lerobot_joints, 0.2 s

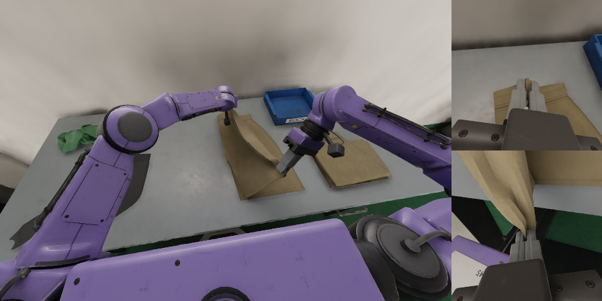R joints 76 87 111 133 -16 -108 77, 295 -216 1018, -34 47 -82, -1 -87 -50, 4. L joints 105 -14 45 51 -84 -36 76, 711 -116 941, 71 -23 -66, -30 -95 0, 8. Torso joints 734. Base. Head -9 57. Camera 119 -11 1437, 53 -8 -84, -15 -99 0
{"right_j1.pos": 76.4, "right_j2.pos": 87.0, "right_j3.pos": 111.3, "right_j4.pos": 133.3, "right_j5.pos": -16.2, "right_j6.pos": -107.6, "right_j7.pos": 77.4, "right_grip.pos": 4, "left_j1.pos": 104.7, "left_j2.pos": -14.3, "left_j3.pos": 45.0, "left_j4.pos": 51.2, "left_j5.pos": -84.1, "left_j6.pos": -36.3, "left_j7.pos": 75.6, "left_grip.pos": 8, "t1.pos": 734.4, "forward.pos": 0.0, "left.pos": 0.0, "turn_left.pos": 0.0, "pan.pos": -8.6, "tilt.pos": 57.4}

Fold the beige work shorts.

{"right_j1.pos": 76.7, "right_j2.pos": 84.7, "right_j3.pos": 111.2, "right_j4.pos": 132.4, "right_j5.pos": -16.4, "right_j6.pos": -108.0, "right_j7.pos": 78.1, "right_grip.pos": 0, "left_j1.pos": 106.1, "left_j2.pos": -12.8, "left_j3.pos": 43.7, "left_j4.pos": 53.8, "left_j5.pos": -85.1, "left_j6.pos": -35.6, "left_j7.pos": 77.9, "left_grip.pos": 5, "t1.pos": 734.4, "forward.pos": 0.0, "left.pos": 0.0, "turn_left.pos": -1.0, "pan.pos": -8.6, "tilt.pos": 57.4}
